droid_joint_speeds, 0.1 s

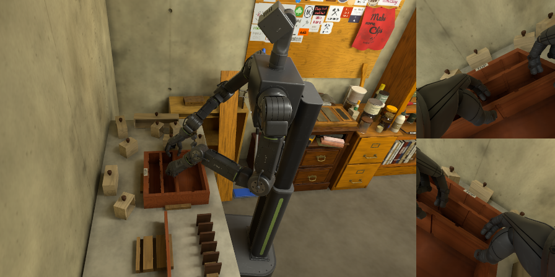R joints 29 30 -69 100 8 -54 67, 457 -30 92, 0 21 -98, 98 17 3, 30, tips 12 18 105, 20 60 105, 5 61 105, -8 34 55, -18 33 50. L joints -6 13 -26 108 -8 -61 53, 436 95 90, 8 -28 -96, -96 -27 0, 30, tips 13 -18 104, 20 -61 106, 5 -61 105, -9 -33 56, -18 -33 50. Torso joints 940. Base. Camera 338 1079 1068, -3 -79 -61, -100 -2 9

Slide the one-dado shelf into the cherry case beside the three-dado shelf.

[0.15, 0.11, 0.08, 0.42, 0.21, -0.37, -0.03, 0.62, 0.000, 0.000, 0.000, 0.000, 0.000, 0.000, 0.000, 0.000, 0.000, 0.000, 0.000, 0.000, 0.000, 0.000, 0.000, 0.08, 0.03, 0.02, 0.45, 0.10, -0.50, -0.07, 0.63, 0.000, 0.000, 0.000, 0.000, 0.000, 0.000, 0.000, 0.000, 0.000, 0.001, 0.001, -0.012, 0.000, 0.000, 0.000, -0.001, 0.000, 0.000, 0.00]
